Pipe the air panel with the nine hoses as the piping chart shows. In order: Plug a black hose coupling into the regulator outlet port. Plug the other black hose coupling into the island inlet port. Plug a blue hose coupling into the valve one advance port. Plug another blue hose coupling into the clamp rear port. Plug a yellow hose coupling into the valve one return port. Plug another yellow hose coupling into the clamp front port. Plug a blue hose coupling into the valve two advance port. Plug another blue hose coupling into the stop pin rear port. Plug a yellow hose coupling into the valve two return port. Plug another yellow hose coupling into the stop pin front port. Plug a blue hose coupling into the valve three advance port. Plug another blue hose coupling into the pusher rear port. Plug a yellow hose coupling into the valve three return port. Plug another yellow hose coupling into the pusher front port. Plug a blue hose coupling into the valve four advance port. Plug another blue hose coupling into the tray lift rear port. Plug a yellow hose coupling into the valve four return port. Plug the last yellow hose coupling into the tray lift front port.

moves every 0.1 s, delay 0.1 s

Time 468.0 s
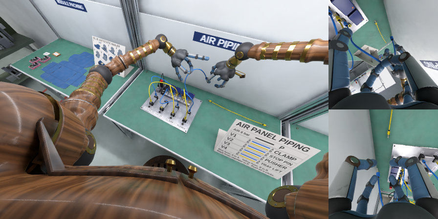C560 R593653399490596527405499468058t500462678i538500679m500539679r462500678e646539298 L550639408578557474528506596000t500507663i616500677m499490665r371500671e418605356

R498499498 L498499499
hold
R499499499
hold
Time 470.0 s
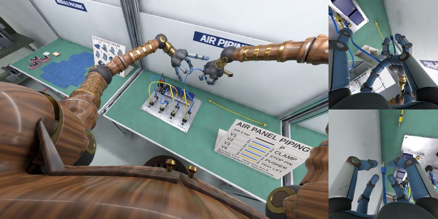C561 R583660413495593537406507468049t500465678i533500678m500533678r467500678e637543309 L550639408578557474528506596000t500507663i616500677m499490665r371500671e418605355

Ri504500501
hold
hold
Rt500504500i496500500m500497500r504500500
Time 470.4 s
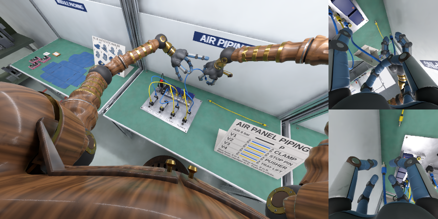C560 R583660413495593537406508468053t500463679i536500679m500536679r464500679e637543309 L550639408578557474528506596000t500507663i616500677m499490665r371500671e418605356

Rt500510500i490500500m500491500r510500500
Rt500512500i488500500m500489500r513500500
Rt500512500i487500500m500488500r513500500
Rt500512500i487500500m500488500r513500500
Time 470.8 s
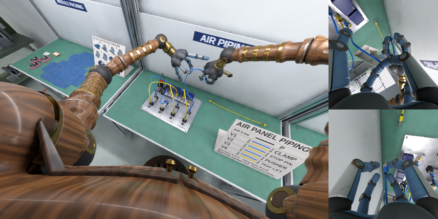C560 R583660413495593537406508468031t500476679i525500679m500526679r475500680e637543309 L550639408578557474528506596000t500507663i616500677m499490665r371500671e418605356

Rt500511500i488500500m500488500r512500500
Rt500506500i493500499m500494500r507500499
Rt500504500i495500499r505500499
Rt500506496i492500495m500491495r509500495
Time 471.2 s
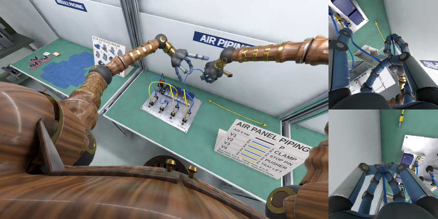C560 R583660413495593537406508468015t500484680i516500680m500519680r484500680e637543309 L550639408578557474528506596000t500507663i616500677m499490665r371500671e418605356

Rt500511493i485500491m500483490r517500490
Rt500511493i484500490m500482489r518500489
Rr516501490
Rt500512493i482499489m500481489r518501489
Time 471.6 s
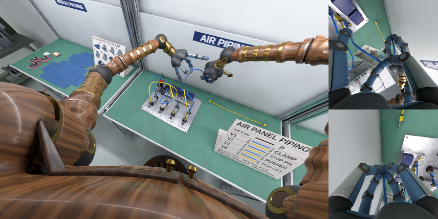C560 R583660413495593537406508468012t500486678i515501679m500517678r486499679e637543309 L550639408578557474528506596000t500507663i616500677m499490665r371500671e418605356

Rt500513492i480499488m500480488r520502488
Ri480499487m500479487
Rt500514491r520502487 Lt500483484i501500500m501528473
Ri479498487m500478487r521502487 Lt500491489i510500495m501518482r495500496
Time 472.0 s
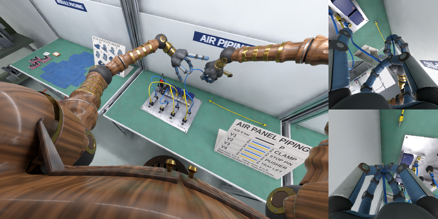C560 R583660413495593537406508468011t500486678i514501678m500517678r486499678e637543309 L550639408578557474528506596000t500507663i616500677m499490665r371500671e418605356

Rt500514491i478498486m500477486r522503486 Lt500505496i517500491m501501493r487500490
Rt500515491m500476485r523503486 Lt500512499i521500487m501491498r488500491
Ri477498485r523503485 Lt500512501i518500488m502489500r489500491
Rt500516490 Lt500510503i514500489m501489503r495500496
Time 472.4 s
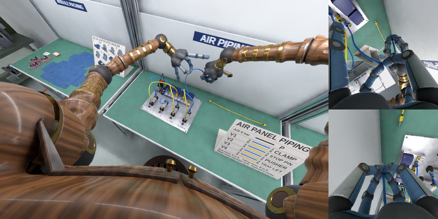C560 R583660413495593537406508468011t500486678i514501678m500517678r486499678e637543309 L550639408578557474528506596013t500517662i637500665m500484661r361500664e418605356

Lt500503501i509500493m501495501r495500496
Ri477497485 Lm500499500
Lm500501500r495500496
Lt500499500r496500496
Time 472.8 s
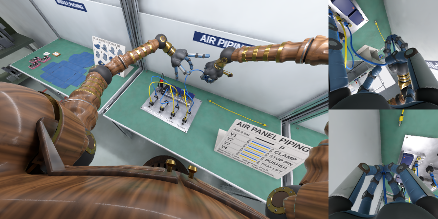C560 R583660413495593537406508468011t500486678i514501678m500517678r486499678e637543309 L550639408578557474528506596021t500521663i645500658m500480663r357500660e418605356

R498498498500501500500 L499498499
R495496497501505501500 L496496500
R491493496502509502500 L493494501
R485490494502513503500m499475484r523504485 L488490502
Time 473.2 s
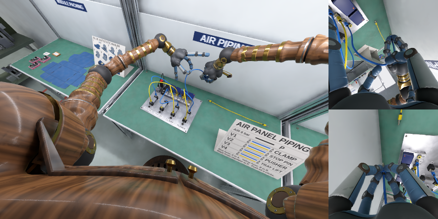C560 R581658412496592539403506475011t500486678i514501678m500517678r486499678e636542309 L548638409578557474528506596020t500520663i646500658m500480663r354500658e417604355

R482488494502516503500e489491507 L484484504
R481487493502518504500e487492508 L479479506500500501500e493486503
R480487493502518504500e488494508 L475477507499499502500e490483503
R481488493502518503500 L473478508498497503500e489483502
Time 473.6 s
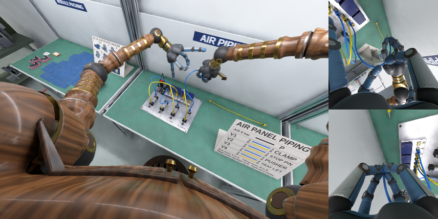C560 R573653410501591542400501501011t500486678i514501678m500516678r486499678e632537311 L539630412577558474527507596020t500520663i646500658m500480663r354500657e411599355

R481488494502517503500i476499484r524501484 L473481508497495504500e488484501
R479489493502517504500 L472485509496493507500e489482502
R476490491502518504500 L472490509495492509500e490480502
R470491490502518504500 L473495509494490510500e491479502
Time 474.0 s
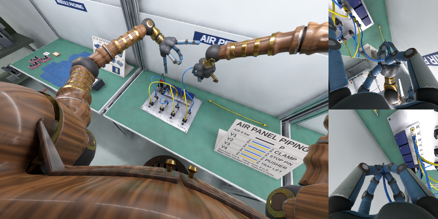C560 R564648407508590544404495528010t500486678i514501678m500516678r486499678e627534315 L527624416574564478516515598020t500520663i646500658m500480663r354500657e404591355

R465493489502518504500 L474500509493489511500e493480502
R462495488502517503500 L474502509493488512500e495479503
R460496487502517503500 L474502509493488513500e496479502
R459496487502518504500 L473501509493488512500e498479503
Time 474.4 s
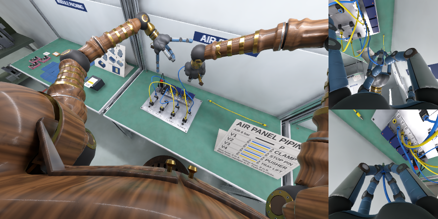C560 R548646402515589543416488553010t500486678i514501678m500516678r486498678e616535322 L515625421565574483494527596020t500520663i646500658m500480663r354500657e399582355

R460496487502518504500 L474502509493489512500e500479503
R460495487502518503500 L475501509493489512500
R460495487502517503500e464508517 L475501508493488513500
R460496487502517504500e463508516 L474501509493488513500
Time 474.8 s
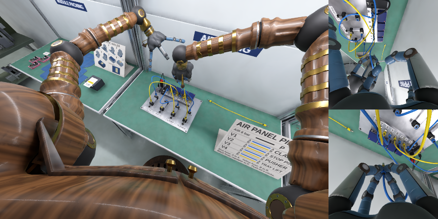C560 R530644396521589541434482573010t500486678i514501678m500516678r486498678e601537329 L502626426554583485471535589020t500520663i646500658m500480663r354500657e397573355

R461496487502518504500e464509514 L474502509493489512500
R460495487502518504500e462510513 L475501509494489512500
R460495487502517504500e460510512 L475502509494488513500
R460495487502517503500e461510510 L475501509493488513500
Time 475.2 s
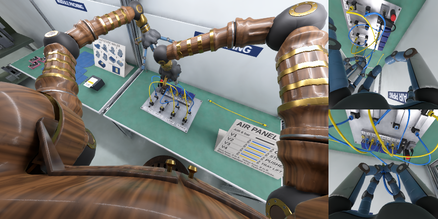C560 R512643391527589537458477587010t500486678i514501678m500516678r486498678e585540334 L490628430541590484449537578020t500520663i646500658m500480663r354500657e399565356

R461497487502517503500e460513509 L475502509493489512500
R463499488502517504500e462513507 L475502509493489512500
R468504490503517504500e466513505 L475502509493488513500
R478516492503516504500 L475501509493488513500
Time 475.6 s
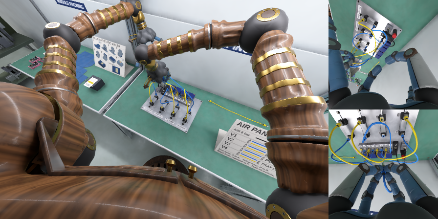C560 R496643386531590532484472595010t500486678i514501678m500516678r486498678e569544337 L478630435528594480430535562020t500520663i646500658m500480663r354500657e405560358

R488529495502516503500 L476501509494489512500
R497542498502515503500e485533504 L480501508495491511500
R503549500502514504500e491535503 L484501506496493509500
R508549501502512503500 L488501503497494507500
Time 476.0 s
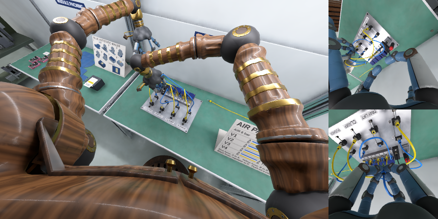C560 R493658385534590527505470595010t500486678i514501678m500516678r486498678e563554338 L469630438518595475418529549020t500520663i646500658m500480663r354500657e410558360

R511545501502509502500e500532500 L492500501498496505500
R515539501502506502500e503526500
R518534502501504502500e505522500 L500499498
R518530503
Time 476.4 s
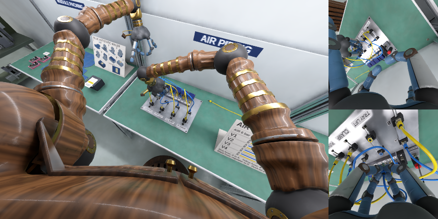C561 R500679386535591523520469593010t500486678i514501678m500516678r486498678e564569338 L465631439514595473414525544020t500520663i646500658m500480663r354500657e413557361

R516525503 L501499498500500500500
R512522502
R507519500
R504514499
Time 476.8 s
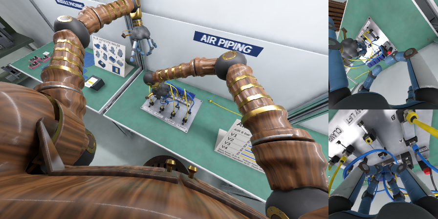C561 R504690388535591523520469593010t500486678i514501678m500516678r486498678e566575338 L465631439514595473414525544020t500520663i646500658m500480663r354500657e413557361

R502508499e497506499
R501503498e495502500
R501500498
hold
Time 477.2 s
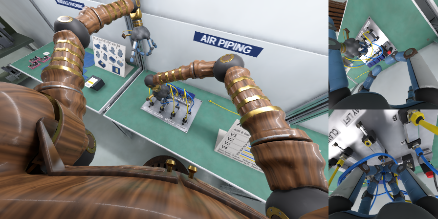C561 R505692388535591523520469593010t500486678i514501678m500516678r486498678e565577338 L465631439514595473414525544020t500520663i646500658m500480663r354500657e413557361

hold
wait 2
R501499499 L502499498
R502499499
hold
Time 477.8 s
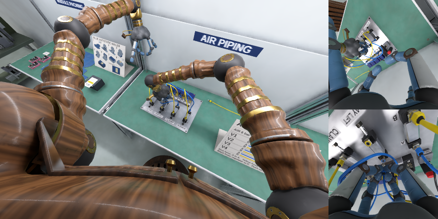C561 R505692388534591523520469593010t500486678i514501678m500516678r486498678e566576338 L465631439514595473414525544020t500520663i646500658m500480663r354500657e414558362

R501499498 L501498497
hold
hold
R501501500
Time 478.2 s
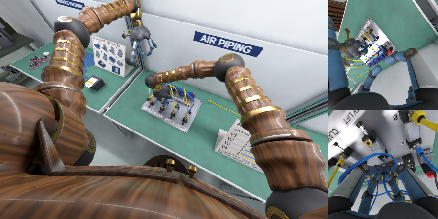C561 R505692388534591523520469593010t500486678i514501678m500516678r486498678e566576338 L465631439514595473414525544020t500520663i646500658m500480663r354500657e413558361

R502505501
R501507500
R501506499
R501505498500500500500 L501499498
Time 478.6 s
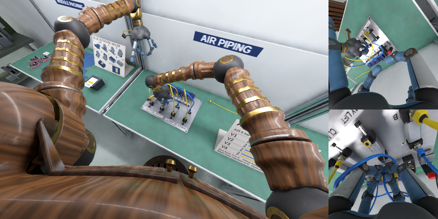C561 R505695388534591523520469593010t500486678i514501678m500516678r486498678e565579337 L465631439514595473414525544020t500520663i646500658m500480663r354500657e413557361

R501505498
R500503499
hold
Rt500516490i475498484r525502484
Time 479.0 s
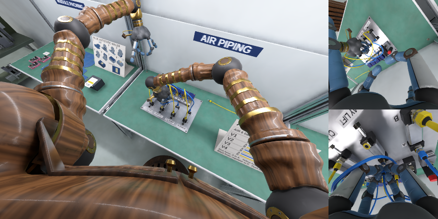C560 R505696389535591523520469593010t500487678i514502678m499516678r486498678e565580337 L465631439514595473414525544020t500520663i646500658m500480663r354500657e413558362

hold
Rt500517489i474498482m501474483r526502482
R501505498t500524483i464498472m501464473r536502472
R501509498t500525482i463498471m500463472r537502471
R501513499i463498471
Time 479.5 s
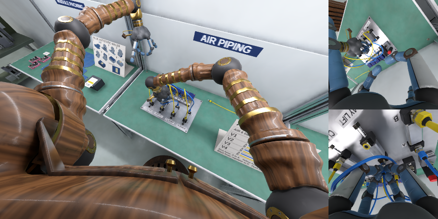C560 R505697388535591523520469593009t500487677i514502678m500516678r487498677e564581337 L465631439514595473414525544020t500520663i646500658m500480663r354500657e414558362

R502516499m500463472r537502471
R503515499e493510499
hold
R502506500t500522485
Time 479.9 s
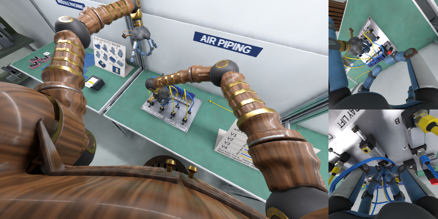C560 R505700389535591523520468593008t500489675i512505676m499516678r487498677e563582338 L465631440514595473414525544020t500520663i646500658m500480663r354500657e414558363

R502501500
R502499499
hold
hold
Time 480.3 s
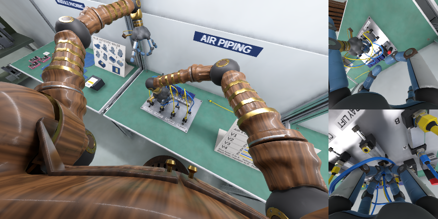C561 R505699388534591523520469593008t500489676i512505676m499516678r487497677e564581337 L466631439514595473414525544020t500520663i646500658m500480663r354500657e414558362

hold
Ri465496473 L507495495500498500500
R502500500t500518488i470496479m501468477r531503477 L514493492500496501500e507496502
Rt500505496i488496492m501485490r513503491 L522489489501495502500e507492502
